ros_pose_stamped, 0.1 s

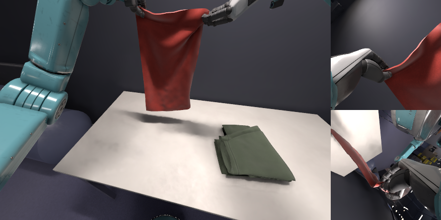R 612 -139 1369, 70 65 -31, -71 55 -44, 0, tips 11 40 124, 21 52 125, 4 55 125. L 660 82 1384, 70 -24 -67, -63 22 -74, 0, tips 16 -41 123, 20 -56 126, 4 -56 125. Base. Head 0 42. Camera 146 0 1387, 74 0 -67, 0 -100 0
right_pose: {position: {x: 0.6125, y: -0.1389, z: 1.3687}, orientation: {x: -0.469, y: 0.661, z: 0.077, w: 0.581}}
right_gripper: {position: 0.0000}
right_thumb: {thumb_x: 0.0110, thumb_y: 0.0397, thumb_z: 0.1238}
right_index: {index_x: 0.0212, index_y: 0.0519, index_z: 0.1248}
right_middle: {middle_x: 0.0039, middle_y: 0.0553, middle_z: 0.1252}
left_pose: {position: {x: 0.6603, y: 0.0820, z: 1.3844}, orientation: {x: -0.532, y: 0.743, z: -0.331, w: 0.237}}
left_gripper: {position: 0.0004}
left_thumb: {thumb_x: 0.0159, thumb_y: -0.0407, thumb_z: 0.1231}
left_index: {index_x: 0.0200, index_y: -0.0561, index_z: 0.1256}
left_middle: {middle_x: 0.0045, middle_y: -0.0562, middle_z: 0.1249}
base: {forward: 0.0000, left: 0.0000, turn_left: 0.000}
head: {pan: 0.001, tilt: 0.734}

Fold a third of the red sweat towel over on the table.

right_pose: {position: {x: 0.6227, y: -0.1350, z: 1.3649}, orientation: {x: -0.429, y: 0.682, z: 0.102, w: 0.583}}
right_thumb: {thumb_x: 0.0171, thumb_y: 0.0591, thumb_z: 0.1161}
right_index: {index_x: 0.0203, index_y: 0.0418, index_z: 0.1203}
right_middle: {middle_x: 0.0049, middle_y: 0.0481, middle_z: 0.1221}
left_pose: {position: {x: 0.6704, y: 0.0879, z: 1.3835}, orientation: {x: -0.528, y: 0.742, z: -0.338, w: 0.236}}
left_gripper: {position: 0.0003}
left_thumb: {thumb_x: 0.0173, thumb_y: -0.0559, thumb_z: 0.1171}
left_index: {index_x: 0.0197, index_y: -0.0427, index_z: 0.1202}
left_middle: {middle_x: 0.0040, middle_y: -0.0508, middle_z: 0.1227}
base: {forward: -0.0001, left: 0.0000, turn_left: 0.000}
